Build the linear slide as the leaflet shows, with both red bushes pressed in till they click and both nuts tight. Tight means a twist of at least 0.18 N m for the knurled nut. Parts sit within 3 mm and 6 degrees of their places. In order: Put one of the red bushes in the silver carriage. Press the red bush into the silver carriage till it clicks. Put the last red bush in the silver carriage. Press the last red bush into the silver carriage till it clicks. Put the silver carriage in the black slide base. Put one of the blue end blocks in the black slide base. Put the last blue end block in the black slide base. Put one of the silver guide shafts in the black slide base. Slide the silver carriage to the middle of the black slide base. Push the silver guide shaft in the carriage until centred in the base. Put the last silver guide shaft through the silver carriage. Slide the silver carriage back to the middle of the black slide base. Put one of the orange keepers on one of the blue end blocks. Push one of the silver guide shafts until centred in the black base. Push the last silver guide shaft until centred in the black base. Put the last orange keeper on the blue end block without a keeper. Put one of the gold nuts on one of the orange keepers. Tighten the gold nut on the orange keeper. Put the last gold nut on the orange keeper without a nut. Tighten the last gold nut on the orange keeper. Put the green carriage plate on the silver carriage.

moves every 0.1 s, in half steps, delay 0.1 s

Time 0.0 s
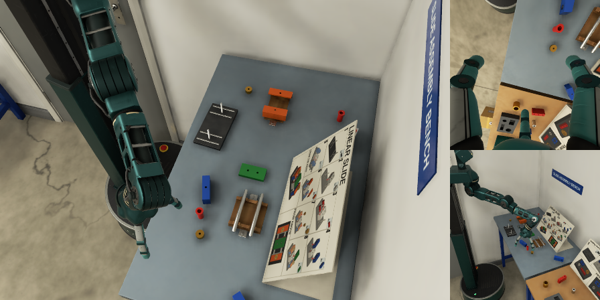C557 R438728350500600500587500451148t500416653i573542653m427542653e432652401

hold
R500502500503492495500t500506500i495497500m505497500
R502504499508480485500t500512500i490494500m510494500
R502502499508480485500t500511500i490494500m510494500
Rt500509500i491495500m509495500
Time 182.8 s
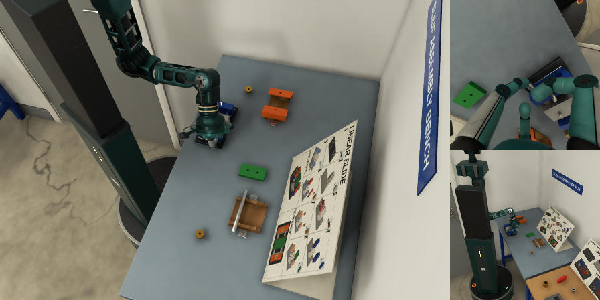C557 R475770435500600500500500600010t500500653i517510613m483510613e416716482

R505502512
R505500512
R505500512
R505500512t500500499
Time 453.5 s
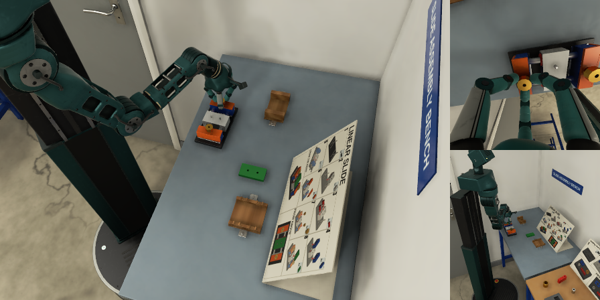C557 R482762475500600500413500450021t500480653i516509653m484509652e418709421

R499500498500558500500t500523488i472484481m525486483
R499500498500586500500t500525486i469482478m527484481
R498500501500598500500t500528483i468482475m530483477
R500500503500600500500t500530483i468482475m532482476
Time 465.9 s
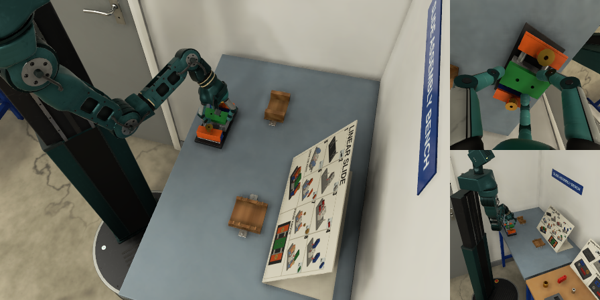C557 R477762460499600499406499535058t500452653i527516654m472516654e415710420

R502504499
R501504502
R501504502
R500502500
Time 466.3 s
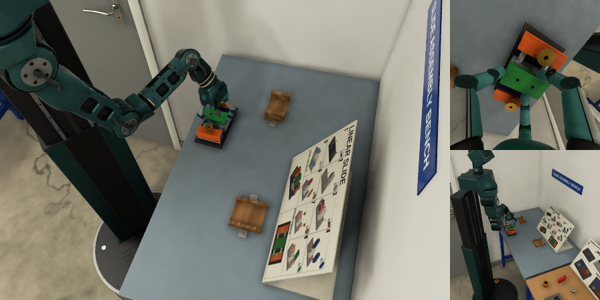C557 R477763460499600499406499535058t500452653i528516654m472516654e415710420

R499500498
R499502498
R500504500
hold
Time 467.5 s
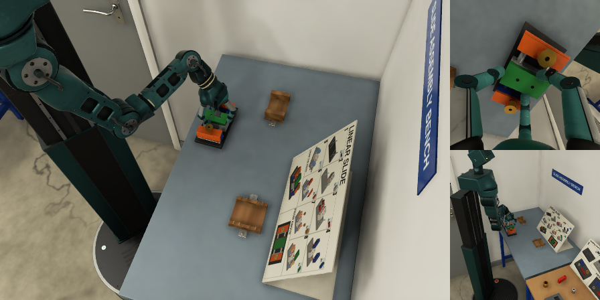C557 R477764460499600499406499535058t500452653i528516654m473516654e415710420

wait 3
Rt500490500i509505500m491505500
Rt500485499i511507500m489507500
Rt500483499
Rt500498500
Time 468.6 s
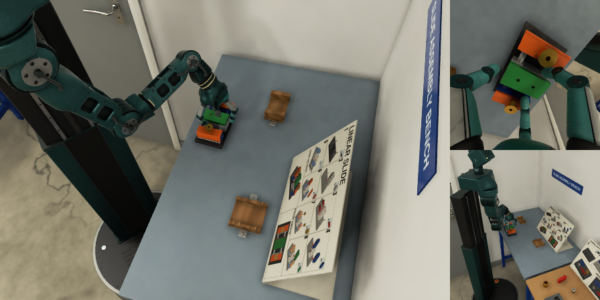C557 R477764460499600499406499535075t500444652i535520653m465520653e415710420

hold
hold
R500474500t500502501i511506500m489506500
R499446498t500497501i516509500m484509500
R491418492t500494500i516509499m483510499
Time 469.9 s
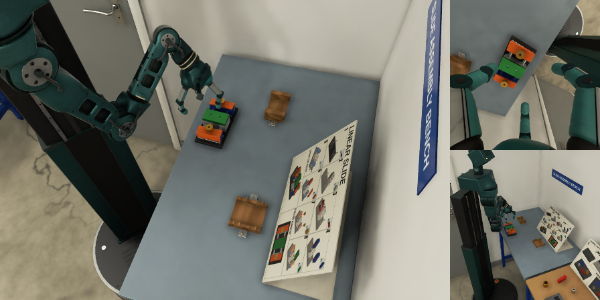C557 R467734452499600500406499535103t500440652i552530652m448530652e413711418

hold
hold
hold
hold
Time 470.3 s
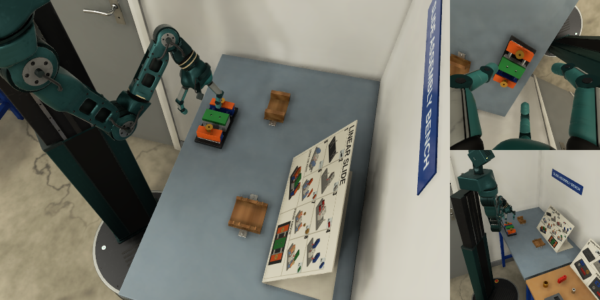C557 R467734453499600499406499535103t500440652i552530652m448530652e413711418

hold
hold
hold
hold
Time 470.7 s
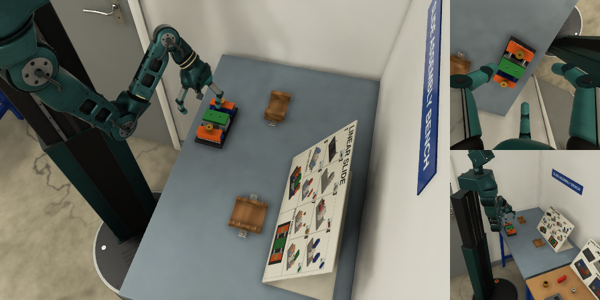C557 R467734453499600499406499535103t500440652i552530652m448530652e413711418

hold
hold
hold
hold
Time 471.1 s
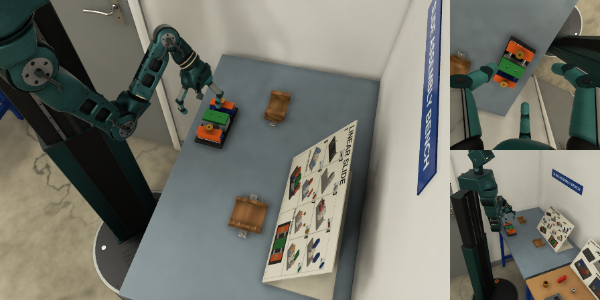C557 R467734453499600499406499535103t500440652i552530652m448530652e413711418

done
